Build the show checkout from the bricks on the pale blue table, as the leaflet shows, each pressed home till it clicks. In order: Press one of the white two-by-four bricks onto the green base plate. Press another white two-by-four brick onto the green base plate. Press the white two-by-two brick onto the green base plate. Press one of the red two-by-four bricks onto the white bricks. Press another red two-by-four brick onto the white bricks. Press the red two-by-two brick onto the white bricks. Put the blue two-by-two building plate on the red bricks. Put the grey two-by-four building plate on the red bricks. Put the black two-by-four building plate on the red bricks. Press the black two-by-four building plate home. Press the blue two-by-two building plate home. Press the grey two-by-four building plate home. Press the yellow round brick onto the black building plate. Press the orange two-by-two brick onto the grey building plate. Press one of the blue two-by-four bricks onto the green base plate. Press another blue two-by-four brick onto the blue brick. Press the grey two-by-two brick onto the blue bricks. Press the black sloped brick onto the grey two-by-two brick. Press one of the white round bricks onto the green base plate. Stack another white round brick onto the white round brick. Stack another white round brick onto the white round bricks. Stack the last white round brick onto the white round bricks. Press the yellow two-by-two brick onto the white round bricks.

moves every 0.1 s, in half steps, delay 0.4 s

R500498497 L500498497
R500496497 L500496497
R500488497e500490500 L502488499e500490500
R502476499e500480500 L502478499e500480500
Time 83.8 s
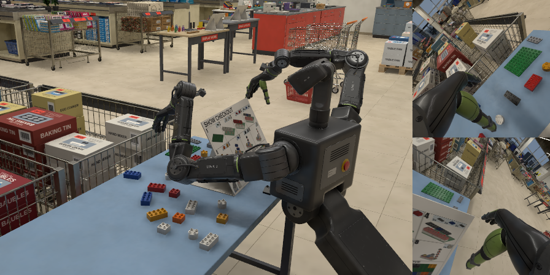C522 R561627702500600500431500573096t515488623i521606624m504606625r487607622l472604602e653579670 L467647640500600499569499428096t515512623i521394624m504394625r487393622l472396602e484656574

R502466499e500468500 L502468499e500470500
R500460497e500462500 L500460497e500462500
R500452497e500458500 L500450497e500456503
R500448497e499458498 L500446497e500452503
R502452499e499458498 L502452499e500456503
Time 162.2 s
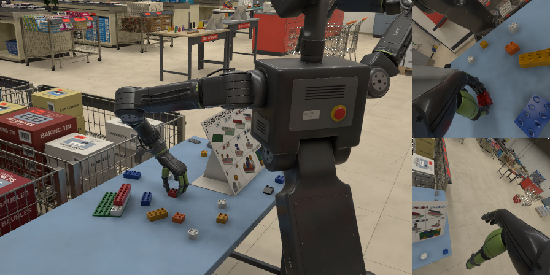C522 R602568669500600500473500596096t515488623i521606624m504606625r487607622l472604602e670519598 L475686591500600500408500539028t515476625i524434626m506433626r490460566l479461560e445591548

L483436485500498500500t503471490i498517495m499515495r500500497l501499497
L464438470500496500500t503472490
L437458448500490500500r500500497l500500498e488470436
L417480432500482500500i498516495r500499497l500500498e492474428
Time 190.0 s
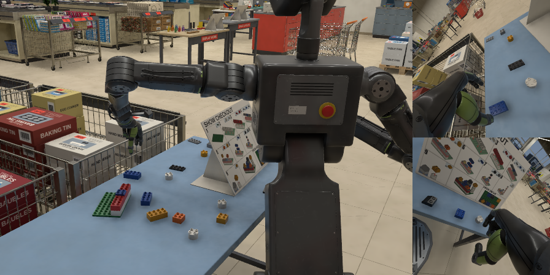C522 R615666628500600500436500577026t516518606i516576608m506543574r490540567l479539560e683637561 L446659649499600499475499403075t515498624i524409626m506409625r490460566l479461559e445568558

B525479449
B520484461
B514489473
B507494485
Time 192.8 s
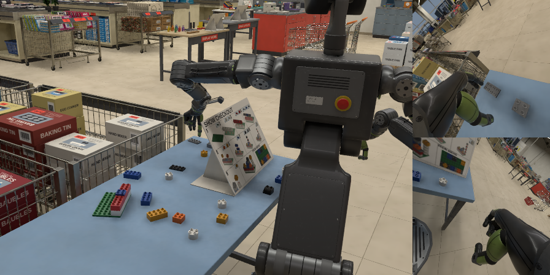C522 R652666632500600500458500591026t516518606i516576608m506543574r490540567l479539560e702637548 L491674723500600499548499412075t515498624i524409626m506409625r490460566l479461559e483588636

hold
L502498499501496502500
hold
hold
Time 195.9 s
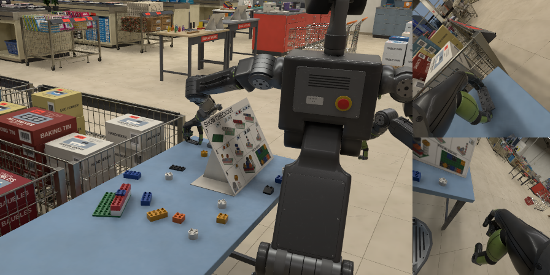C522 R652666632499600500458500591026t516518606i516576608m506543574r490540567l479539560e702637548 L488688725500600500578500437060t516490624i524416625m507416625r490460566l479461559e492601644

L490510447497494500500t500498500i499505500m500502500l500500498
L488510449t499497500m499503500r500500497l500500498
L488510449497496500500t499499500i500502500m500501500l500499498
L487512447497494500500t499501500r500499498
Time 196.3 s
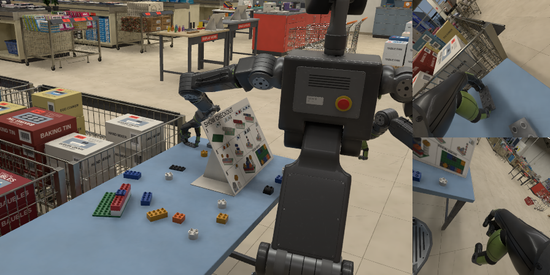C522 R653666632499600500458500591026t516518606i516576608m506543574r490540567l479539560e702637548 L485687716500600500581500441048t516481624i524420625m507418625r490460562l479461556e486597639

L488512446497494500500t499502500i500501500m500499500r500498500l500499500
L488512446497494500500t498503500l500500501
L488510446497494500500r500500502l500500502
L490510447497494500500t498503501i500499500r500501503l500501502
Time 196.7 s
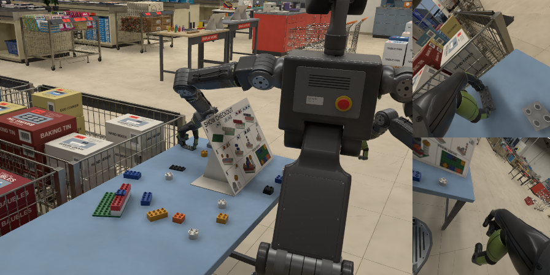C522 R653666632499600500458500591026t516518606i516576608m506543574r490540567l479539560e702637548 L482687705500600500583500444048t516483624i524420625m507419625r490460559l479460553e482592634

L490512447497494500500t498503501l500501502
L488512446497494500500r500500502l501501502
L488512446498494501500t498504500
L488512446498494501500r500500502l500500501
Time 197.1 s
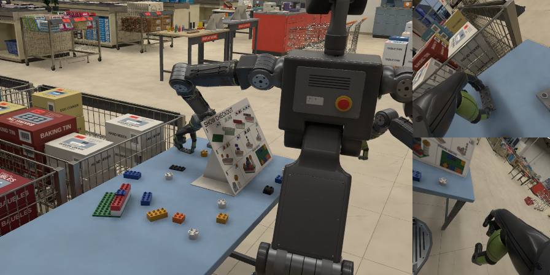C522 R652666632499600500458500591026t516518606i516576608m506543574r490540567l479539560e702637548 L480687695501600500585499448049t516483624i524420625m507418625r490459561l478460555e479587630

L488510446497494500500l500500501
L487510447497496500500
L488510449498496501500m500499500
L490510447498494501500
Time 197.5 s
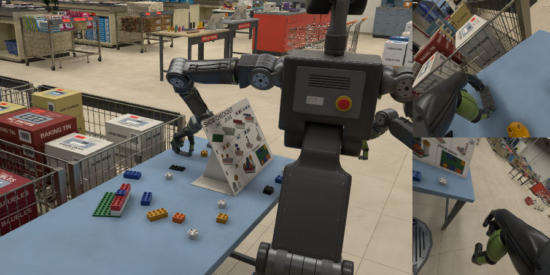C522 R653666632499600500458500591026t516518606i516576608m506543574r490540567l479539560e702637548 L477687686501600500588499452050t517483624i524420625m507418625r490459564l479461557e477582628

L490510452498494501500
L493510465l500500501
hold
hold
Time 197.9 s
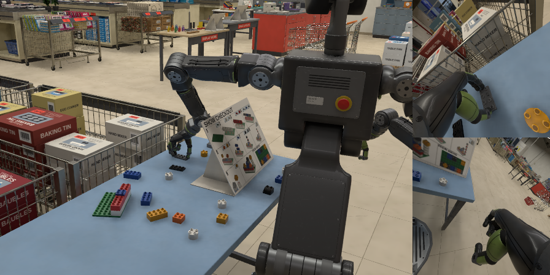C522 R652666632499600500458500591026t516518606i516576608m506543574r490540567l479539560e702637548 L475687676501600500590499456052t518484624i524419625m507417625r490460564l479461558e476578626

hold
L502508493t498502500
L501506494t500501500
L501504494t500503500i500498500m500498500
L501500494t500505500i500496500m500495500
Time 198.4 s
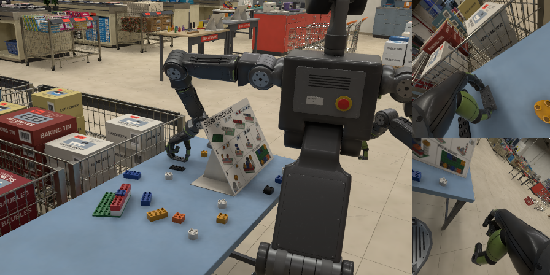C522 R652666632499600500458500591026t516518606i516576608m506543574r490540567l479539560e702637548 L474687674501600499590499456052t519484624i524419625m507417625r490459564l479461559e476576625

L501492494t498514501i500489500m500489500
L502484496t496517501i500490500m500493500r500500501
L502474499t496512500l500500501
L503472500t497503500r500500501
L503480500
hold
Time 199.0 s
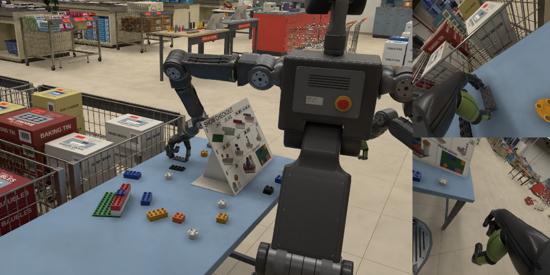C522 R652666632500600500458500591026t516518606i516576608m506543574r490540567l479539560e702637548 L474686673501600499590499456073t518496625i524409626m507408625r490460564l479461559e476574624

hold
Lr500500501
hold
hold
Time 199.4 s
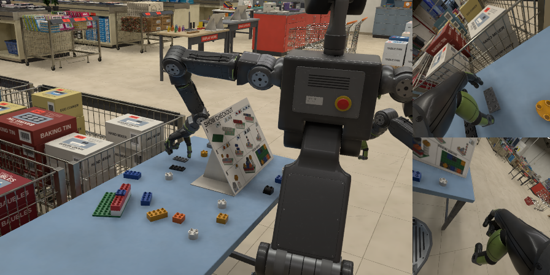C522 R652666632500600500458500591026t516518606i516576608m506543574r490540567l479539560e702637548 L474682673500600499590499456078t515499624i524407626m507407625r490460565l478461560e476572624

L502476506500512500500
L505454516500526500500
L513444540500538500500
L523446566500546500500
L526450583502550499500
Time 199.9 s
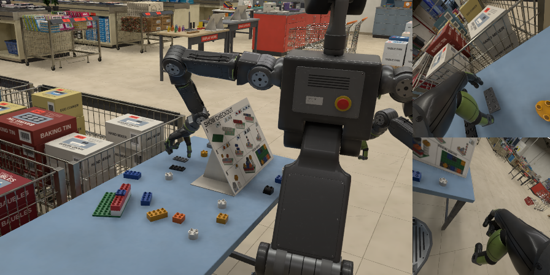C522 R652666632500600500458500591026t516518606i516576608m506543574r490540567l479539560e702637548 L474681674501600499588499453078t515499624i524407626m507407625r490460566l478461560e476570623

L529456586502550499500
L527466580501548502500
L524480573501544502500
L514506545502534499500
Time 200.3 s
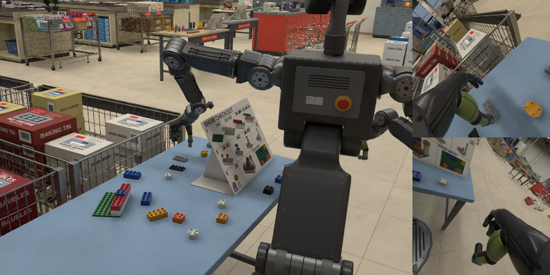C522 R652666632500600500458500591026t516518606i516576608m506543574r490540567l479539560e702637548 L478670687501600499569499428078t515499624i524407625m507407625r490460566l478461560e476564622

L508526517502526499500
L504522502
L502506499501504502500
hold
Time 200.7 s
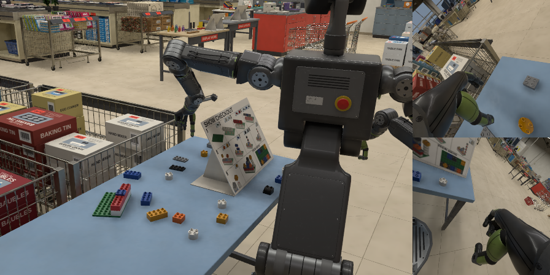C522 R652666632500600500458500591026t516518606i516576608m506543574r490540567l479539560e702637548 L483668702500600499541499409078t515499624i524407625m507407625r490460566l478461560e476568624

hold
L502498499 B500500501
B497502508
B491504522
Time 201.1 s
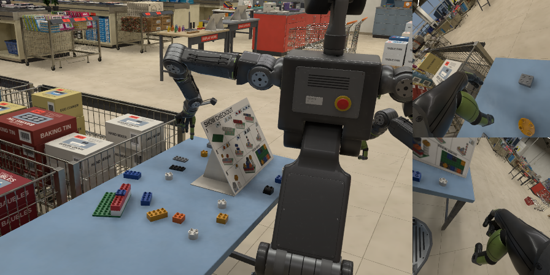C522 R652666632500600500458500591026t516518606i516576608m506543574r490540567l479539560e702637548 L483670702500600499537500407078t515499624i524407625m507407625r490460566l478461560e476570624

B484507538
B478509551
B473511561
B470511568
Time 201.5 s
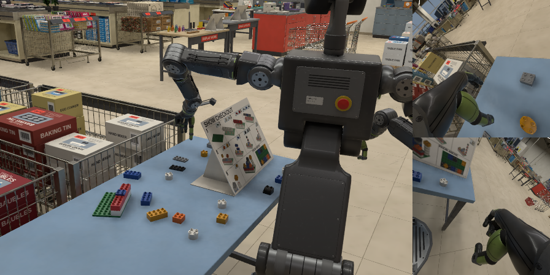C522 R650667633499600499456500590026t516518606i516576608m506543574r490540567l479539560e701637550 L479670698499600499540499408078t515499624i524407625m507407625r490460566l478461560e473570620

B469512571
B470512571
B473511565
B476509557
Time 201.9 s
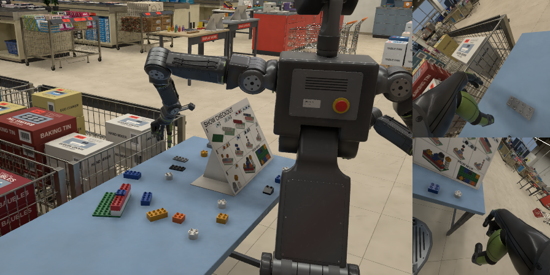C522 R627666631500600500438500579026t516518606i516576608m506543574r490540567l479539560e695637559 L446670660500600499558500418078t515499624i524407625m507407625r490460566l478461560e459570588

B481507546
B487505532
B494503515
hold
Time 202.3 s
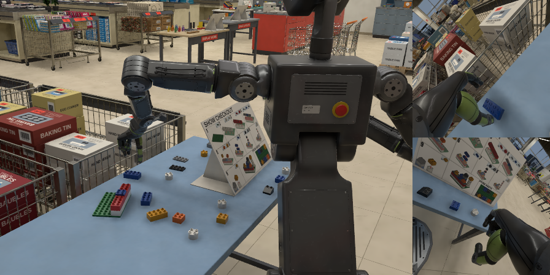C522 R607666625500600500425500566026t516518606i516576608m506543574r490540567l479539560e687637568 L424670621500600500572500430078t515499624i524407625m507407625r490460566l478461560e450570550

hold
hold
hold
hold
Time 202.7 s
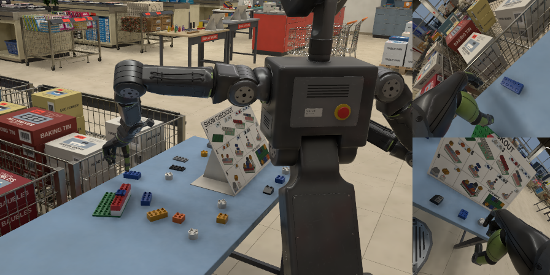C522 R603666624500600500422500563026t516518606i516576608m506543574r490540567l479539560e685637571 L420670611500600500575500434078t515499624i524407625m507407625r490460566l478461560e449570539

hold
hold
hold
L520500520500512500500
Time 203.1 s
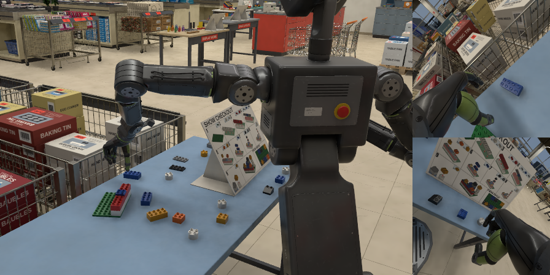C522 R603666624500600500422500563026t516518606i516576608m506543574r490540567l479539560e685637571 L420670612500600499575500434078t515499624i524407625m507407625r490460566l478461560e449570539

L540502542500526500500
L560504565500538500500
L571506579500548500500
L577506587500552500500
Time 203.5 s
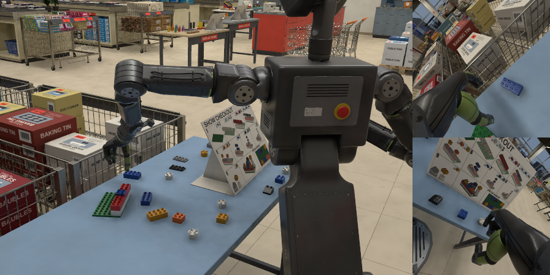C522 R603666624500600500422500563026t516518606i516576608m506543574r490540567l479539560e685637571 L423670615500600499571500429078t515499624i524407625m507407625r490460566l478461560e448571539

L579506588500554500500
L577506587501554502500
L580506587501556502500
L578506584500554500500
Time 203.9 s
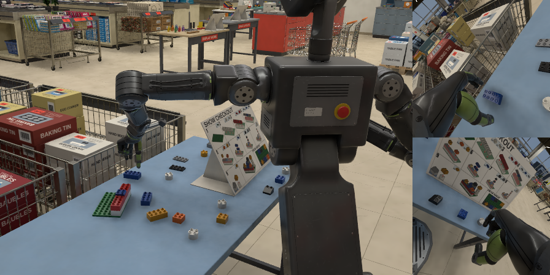C522 R603666624500600500422500563026t516518606i516576608m506543574r490540567l479539560e685637571 L436672630500600499546499411078t515499624i524407625m507407625r490460566l478461560e448581543

L578506584500554500500
L578506584501554502500
L579508586501556502500
L573508578501550502500
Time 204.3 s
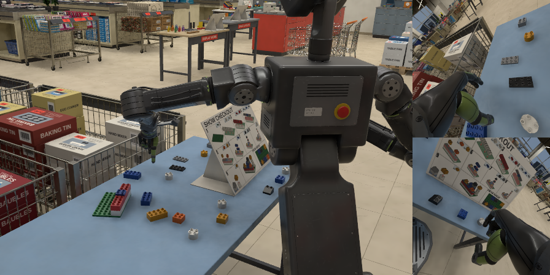C522 R603666624500600500422500563026t516518606i516576608m506543574r490540567l479539560e685637571 L453674649500600499508499400078t515499624i524407625m507407625r490460566l478461560e451596554

L567510570503546500500
L549514550501536502500
L530518530501526502500
L514512512501514502500i500501500
